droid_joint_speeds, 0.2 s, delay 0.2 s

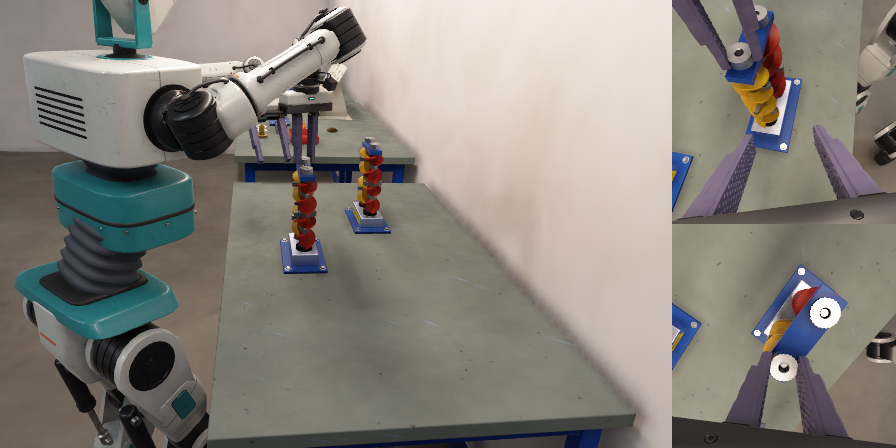R joints 120 17 -118 83 -58 77 161, 497 -77 260, 0 1 -100, -96 27 0, 28. L joints 86 26 -81 68 -61 85 -73, 509 40 234, -25 -53 -81, -91 42 0, 67. Torso joints 363. Base. Camera -541 -990 629, 74 57 -37, 62 -78 5

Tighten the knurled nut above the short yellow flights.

[0.00, 0.01, 0.00, 0.00, 0.00, -0.01, 0.01, 0.69, 0.00, 0.00, 0.00, -0.01, 0.00, 0.00, -0.01, 0.48, 0.000, 0.000, 0.000, 0.00]
